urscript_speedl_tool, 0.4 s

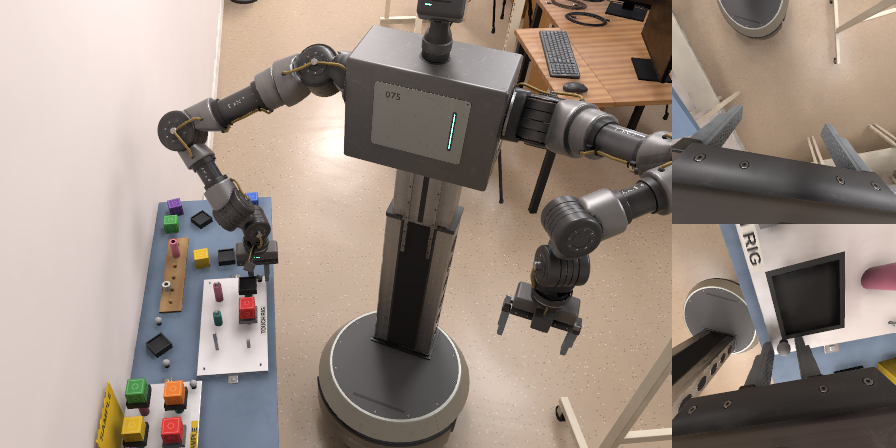R -194 1328 1153, 0 100 0, -99 0 -11, 30. L 396 988 710, 0 100 0, 93 0 -38, 110. Base. Camera 1359, 1 70 72, 100 -2 0

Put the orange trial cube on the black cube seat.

speedl(in_tool([-0.044, 0.002, -0.092, 0.00, 0.00, -0.03]), a=5) # right
rq_move(186) # right
speedl(in_tool([0.000, 0.000, 0.000, 0.00, 0.00, 0.00]), a=5) # left
rq_move(0) # left
set_base([0.000, 0.000, 0.000])
